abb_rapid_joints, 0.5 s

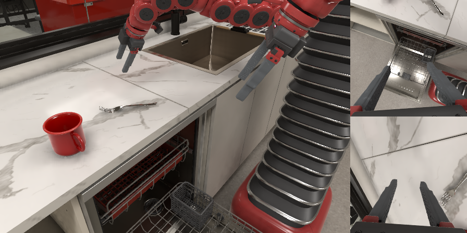R joints -27 22 36 7 0 -29 -21, 593 -555 1034, 4 -53 -85, 33 81 -49, 50. L joints 28 22 -36 15 -11 -39 146, 642 -87 1128, 16 -40 -90, -90 -43 3, 80. Torso joints 766. Camera 1101 106 1375, -63 -52 -57, -64 77 0
T_ROB_R: MoveAbsJ [-26.6,22.1,36.2,7.0,0.0,-29.0,-20.8], vmax, fine, tool0;
T_ROB_R: g_MoveTo 49.8;
T_ROB_L: MoveAbsJ [28.2,22.1,-35.7,15.1,-11.2,-39.5,145.5], vmax, fine, tool0;
T_ROB_L: g_MoveTo 80.0;
Set_torso [766.1];

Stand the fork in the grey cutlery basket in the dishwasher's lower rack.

T_ROB_R: MoveAbsJ [-18.9,14.3,36.8,14.4,26.6,-32.6,-3.5], vmax, fine, tool0;
T_ROB_L: MoveAbsJ [28.0,22.0,-35.7,15.1,-11.2,-39.5,145.5], vmax, fine, tool0;
